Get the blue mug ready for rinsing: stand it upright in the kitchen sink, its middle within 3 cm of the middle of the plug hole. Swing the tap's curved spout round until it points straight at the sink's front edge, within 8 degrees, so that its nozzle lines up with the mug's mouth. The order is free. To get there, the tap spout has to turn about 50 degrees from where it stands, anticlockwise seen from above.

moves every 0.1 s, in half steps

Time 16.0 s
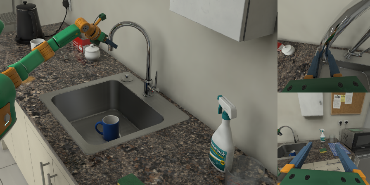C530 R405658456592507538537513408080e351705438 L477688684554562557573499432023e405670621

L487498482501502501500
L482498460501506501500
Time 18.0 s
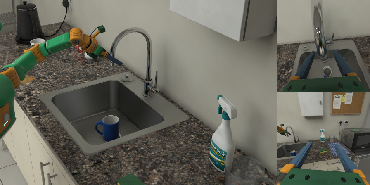C530 R404658456592507538537513408080e351705438 L481688642566562542553500416063e397674624

L497498500
hold
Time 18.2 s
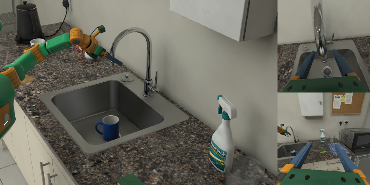C530 R404658456592506538537513408080e351705438 L481688642566562542554500416063e397674624

L490500495500500500504
L479506486
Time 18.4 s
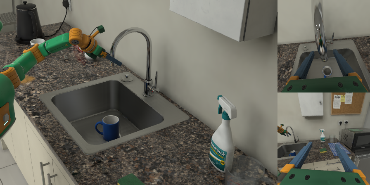C530 R404658456592506538537513408080e351705438 L480688641566562542553500416067e396674625

L463510477500500500505e473516503
L446514468e463522504
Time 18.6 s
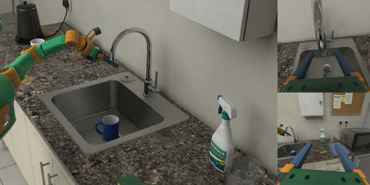C530 R404658456592507538537513408080e351706438 L477689639567562542553500415072e393676625

L438518462500500500505e457522504
L438518462e459520502
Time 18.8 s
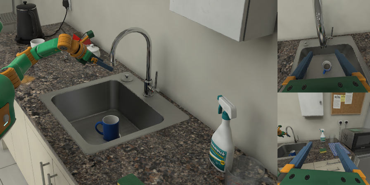C530 R404658456592507538537513408080e350705438 L469691634567561543554500416077e388678626

L448516466499500501503
L462514476
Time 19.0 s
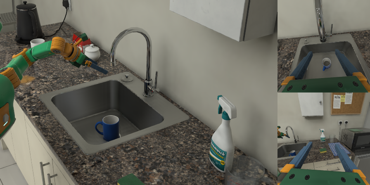C530 R404658456592506538537513408080e351706438 L464693631567561543553500416080e384680626

L478510485
L490506492
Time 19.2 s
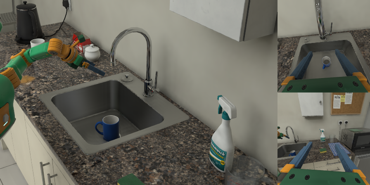C530 R404658456592506538537513408080e350705438 L462694630567561543554500416080e383681626

hold
hold
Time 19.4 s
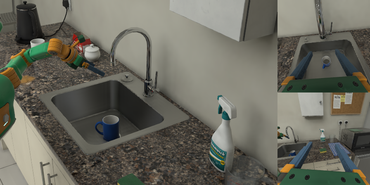C530 R404658456592506538537513408080e350705438 L462694630567561542554500416080e382681626

hold
hold
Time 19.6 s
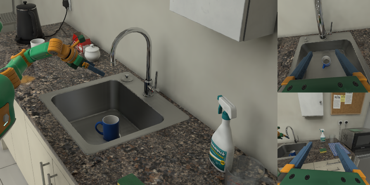C530 R404658456592506538537513408080e350705438 L462694630567562542554500416080e383681626

hold
hold
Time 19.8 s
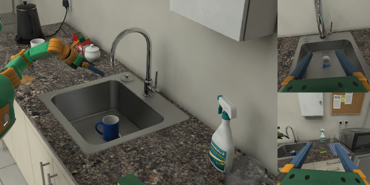C530 R404658456592506538537513408080e351705438 L462694630567562542554500416080e383681626

hold
hold
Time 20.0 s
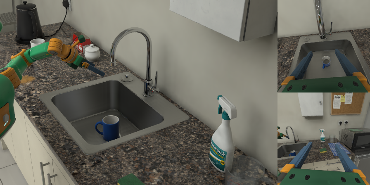C530 R404658456592506538537513408080e351706438 L462694630567562542554500416080e383681626

hold
hold
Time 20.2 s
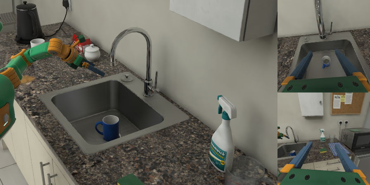C530 R404658456592506538537513408080e351706438 L462694630567562542554500416080e383681626

done
